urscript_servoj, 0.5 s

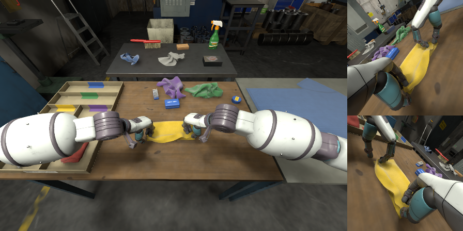R joints 73 54 -71 128 40 -60 37, 563 -90 830, -1 0 -100, 79 61 0, 14, tips 21 44 152, 30 78 153, 6 79 154. L joints 81 62 -82 132 35 -56 49, 542 139 831, 0 0 -100, -86 52 0, 26, tips 21 -35 153, 30 -81 154, 6 -81 155. Torso joints 456. Base. Head 0 50. Camera 205 0 1409, 64 0 -77, 0 -100 0
servoj([1.2682, 0.9477, -1.2346, 2.2366, 0.7006, -1.0550, 0.6410]) # right
rq_move(225) # right
set_thumb([0.021, 0.044, 0.152]) # right
set_index([0.030, 0.078, 0.153]) # right
set_middle([0.006, 0.079, 0.154]) # right
servoj([1.4064, 1.0883, -1.4330, 2.3106, 0.6164, -0.9846, 0.8542]) # left
rq_move(200) # left
set_thumb([0.021, -0.035, 0.153]) # left
set_index([0.030, -0.081, 0.154]) # left
set_middle([0.006, -0.081, 0.155]) # left
set_torso([0.456])
set_base([0.000, 0.000, 0.0000])
set_head([0.0009, 0.8794])

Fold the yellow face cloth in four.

servoj([1.3144, 0.9548, -1.2012, 2.2754, 0.7710, -1.1070, 0.6311]) # right
rq_move(199) # right
set_thumb([0.021, 0.035, 0.154]) # right
set_index([0.030, 0.081, 0.155]) # right
set_middle([0.006, 0.081, 0.155]) # right
servoj([1.4478, 1.1060, -1.4001, 2.3492, 0.6890, -1.0264, 0.8371]) # left
rq_move(198) # left
set_thumb([0.021, -0.034, 0.154]) # left
set_middle([0.006, -0.082, 0.155]) # left
set_head([-0.0012, 0.8781])
